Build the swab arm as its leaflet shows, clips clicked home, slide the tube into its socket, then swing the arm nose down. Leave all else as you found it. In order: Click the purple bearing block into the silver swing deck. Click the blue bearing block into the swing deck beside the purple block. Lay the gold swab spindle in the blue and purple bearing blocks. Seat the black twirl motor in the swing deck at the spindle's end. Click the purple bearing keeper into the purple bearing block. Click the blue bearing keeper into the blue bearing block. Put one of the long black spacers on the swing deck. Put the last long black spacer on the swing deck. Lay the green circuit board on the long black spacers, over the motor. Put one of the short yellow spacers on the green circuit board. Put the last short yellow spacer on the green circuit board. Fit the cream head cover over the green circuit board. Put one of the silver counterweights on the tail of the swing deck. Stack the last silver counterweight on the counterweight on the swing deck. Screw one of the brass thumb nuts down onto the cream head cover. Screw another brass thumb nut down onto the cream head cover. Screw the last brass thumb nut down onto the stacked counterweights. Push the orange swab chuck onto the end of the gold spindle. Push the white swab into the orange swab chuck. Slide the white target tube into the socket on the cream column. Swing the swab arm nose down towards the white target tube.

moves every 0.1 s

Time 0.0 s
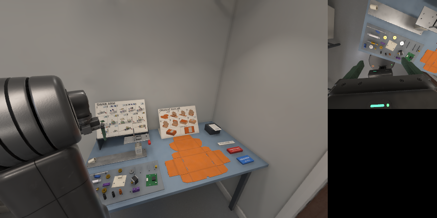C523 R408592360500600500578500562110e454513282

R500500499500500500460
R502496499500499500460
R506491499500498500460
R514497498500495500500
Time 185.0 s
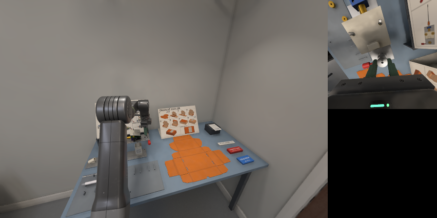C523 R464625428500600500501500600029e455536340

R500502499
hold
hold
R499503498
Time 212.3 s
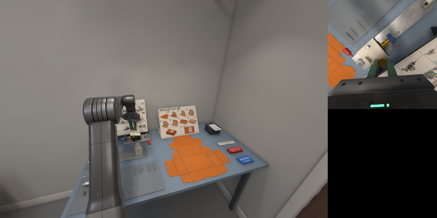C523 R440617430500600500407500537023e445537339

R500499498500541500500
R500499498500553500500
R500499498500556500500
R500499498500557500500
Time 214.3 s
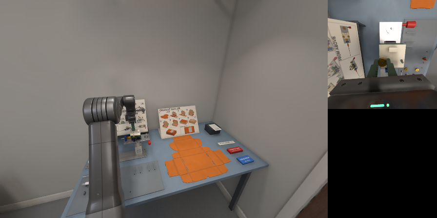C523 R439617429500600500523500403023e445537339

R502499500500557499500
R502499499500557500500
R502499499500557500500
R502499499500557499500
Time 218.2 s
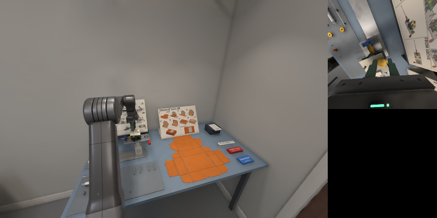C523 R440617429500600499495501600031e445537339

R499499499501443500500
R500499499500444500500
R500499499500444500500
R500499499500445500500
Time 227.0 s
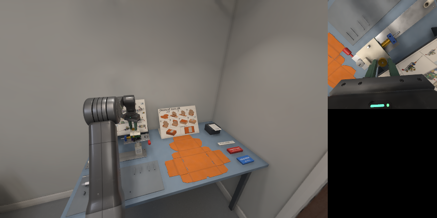C523 R440617429500600499406500534031e445537340

hold
R500499499
hold
hold
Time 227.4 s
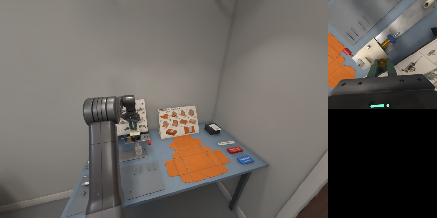C523 R439617429500600499406500533023e445537340

R500499499501503500500
R500499499501521500500
R500499499500542500500
R500499499500554500500
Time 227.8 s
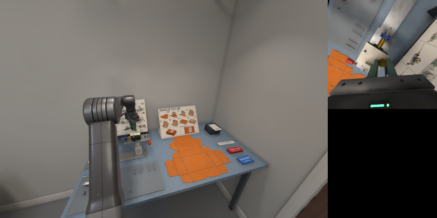C523 R439617429500600500427500568023e445537340

R500499499500557500500
R500499499500557500500
R500499499500556500500
R500499499500556500500
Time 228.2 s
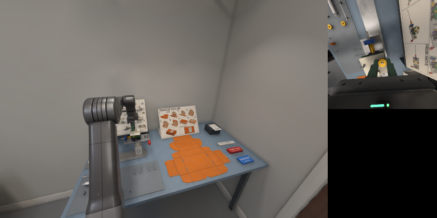C523 R439617429500600500502500600023e445537339

R500499499500557500500
R500499499500557500500
R500499499500556500500
R500499499500556500500
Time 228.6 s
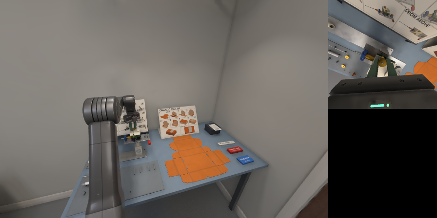C523 R439617429500600500575500566023e445537339

R500499499500557500500
R500499499500557500500
R500499499500557500500
R500499499500557500500
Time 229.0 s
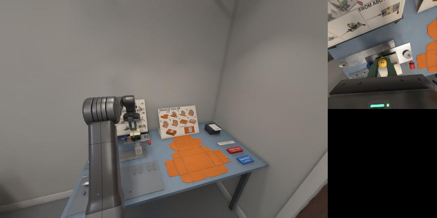C523 R439617429500600500599500488023e445536339

R501499499500556500500
R501499499500556500500
R501499499500557500500
R501499499500557500500
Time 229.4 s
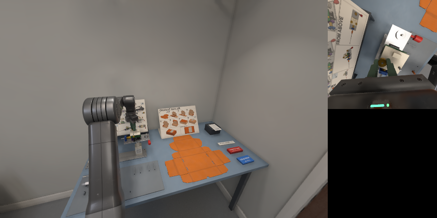C523 R439617429500600500558500419023e445537339

R501499499500557500500
R501499499500557500500
R501499499500557500500
R500499499500558500500
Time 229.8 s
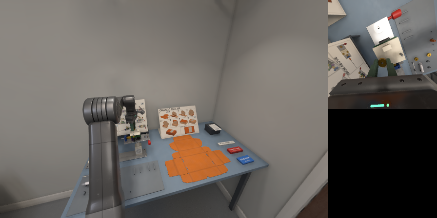C523 R440617429500600500481500402024e445537339

R500499499500488500500
hold
hold
hold
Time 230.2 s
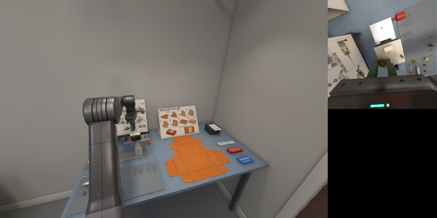C523 R439617429500600500501500400023e445537340

hold
R500499499500500500517
hold
hold
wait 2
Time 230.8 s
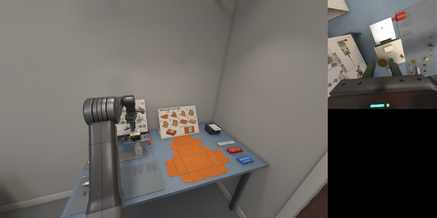C523 R439617429500600500501500400040e445537340

hold
R500497498
R500491498
R498485496501498500500
R493484488501490500500
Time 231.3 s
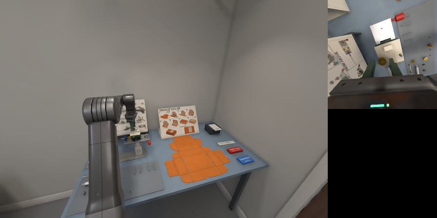C523 R439614429500600500502500400040e445536338

R488488479500481500500
R484498473500474500500
R482508470500469500500
R483514469500467500500
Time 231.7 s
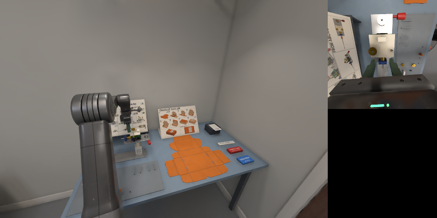C523 R433613419500600500537500407040e444530330

R483517470500467500500
R483519471500467500500
R483520471500467500500
R484520472500467500500
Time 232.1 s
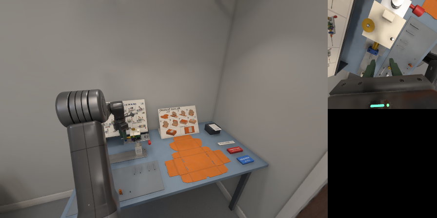C523 R426622407500600501577500436040e441527323

R485521472500467500500
R485522473500467500500
R485523474500467500500
R485524475500467500500
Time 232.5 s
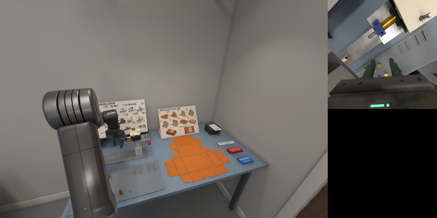C523 R419632396500600501598500480040e439525319

R486524474500467500500
R487524475500467500500
R487525476500467500500
R486526476500467500500
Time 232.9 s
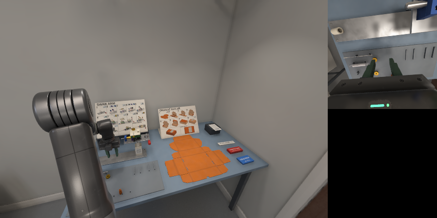C523 R413642386500600501596500528040e435525317

R487527477500467500500
R488528478500467500500
R489529480500468500500
R491528483500471500500
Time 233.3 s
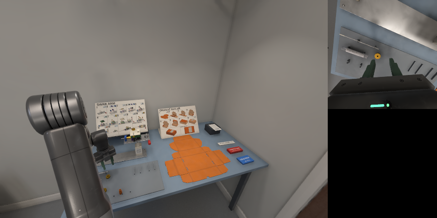C523 R408655377500600501571499570040e429528318

R493527487500476500500
R496521492500484500500
R499514495500492500500
R500506498
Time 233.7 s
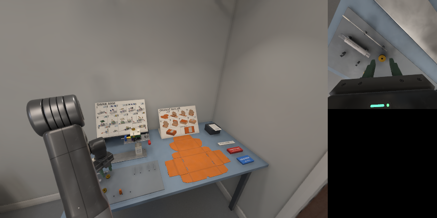C523 R406664373500600501551499586040e425531321

hold
hold
hold
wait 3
R501501499
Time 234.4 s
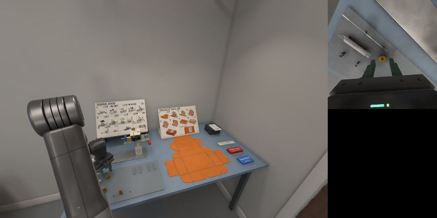C523 R405665373500600501551499586040e424531322

R501506499
R502512499
R502514499
R501513499
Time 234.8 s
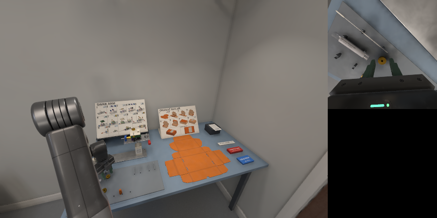C523 R406670373500600500551499586040e423533324

R500510499
R500506499
R501503499
hold
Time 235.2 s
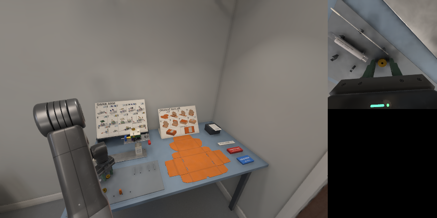C523 R406672373500600501551499586040e421535326

hold
hold
R500499499500499500460
hold
R500499499500500500500
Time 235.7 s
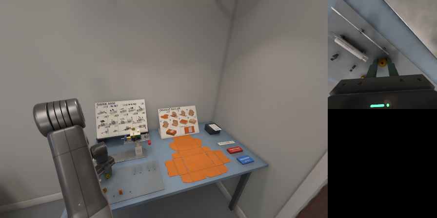C523 R406672373500600500550499586025e421535326

hold
hold
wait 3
R501492500
R501484500500499500500
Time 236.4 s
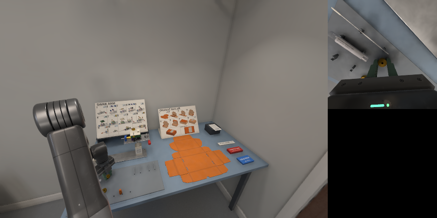C523 R406671373500600500551499586025e422535325

R504475503500494500500
R507468507500487500500
R512461513500479500500
R516458518500474500500
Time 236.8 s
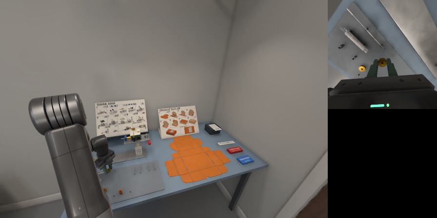C523 R409658376500600501534500594025e429529320

R520457522500471500500
R522458524500470500500
R523459525500470499500
R524460526500470499500
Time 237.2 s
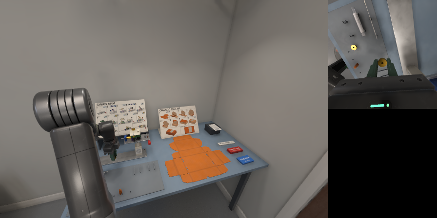C523 R418641387500600500491500600025e437524317

R525461527500470500500
R525462528500470500500
R525464528500470500500
R526465529501470500500
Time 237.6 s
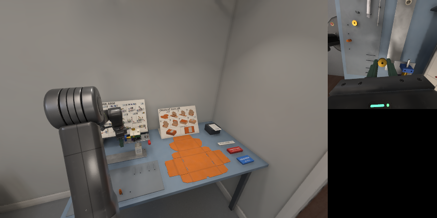C523 R428624399500600500449500586025e443524318

R527467529501471500500
R526470528500473499500
R522477525500477499500
R519484521500482500500
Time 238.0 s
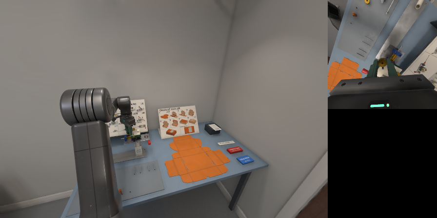C523 R439612411500600500420500560025e447526323

R514493514501489500500
R508500508501495500500
R503502502
R501501500500499500500
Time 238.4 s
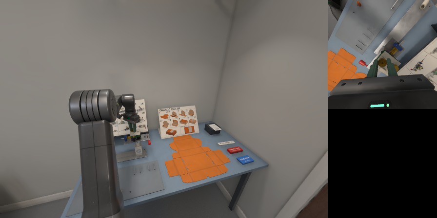C523 R443611415500600500414500551025e448527326

hold
hold
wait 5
R499499498
hold
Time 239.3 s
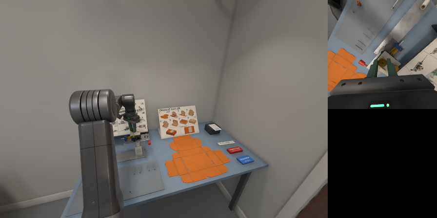C523 R443611415500600500414500551025e448527326

hold
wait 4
R500501499
R500504499
R500506499
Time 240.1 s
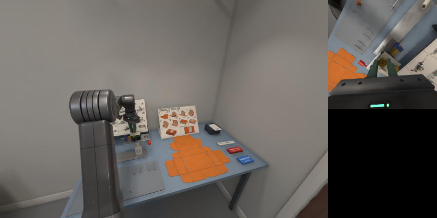C523 R443613416500600500414500551025e448527327

R500505498
R500505498
R500505498
R500505499
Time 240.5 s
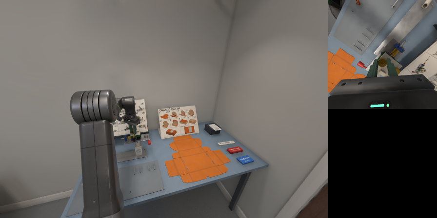C523 R443615415500600500414500551025e448528327

R500503499
hold
R500500498
R500499499
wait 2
R500499499500523500500
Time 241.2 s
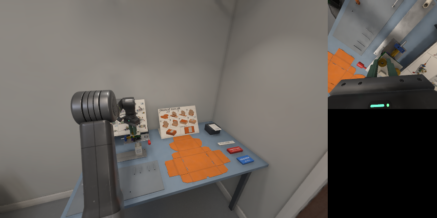C523 R443616416500600500414500551025e448528328

R500499499500545500500
R500499499500554500500
R500499499500554500500
R500499499500554500500
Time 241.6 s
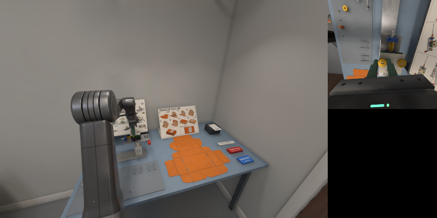C523 R443616415500600500469500595025e448528328

R500499499500555500500
R500499499500555500500
R500499499500555500500
R500499499500554500500
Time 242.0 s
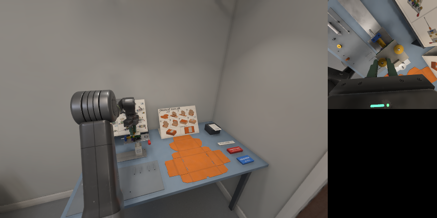C523 R443616415500600500547500588025e448528328

R500499499500554500500
R500499499500555500500
R500499499500555500500
R500499499500554500500
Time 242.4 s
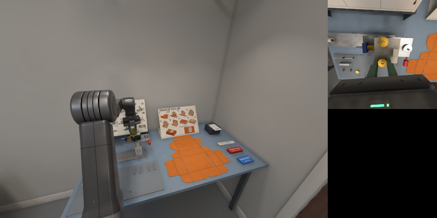C523 R443616415500600500596500527025e448528327

R500499499500554501500
R500499499500555501500
R500499499500555500500
R500499499500555500500
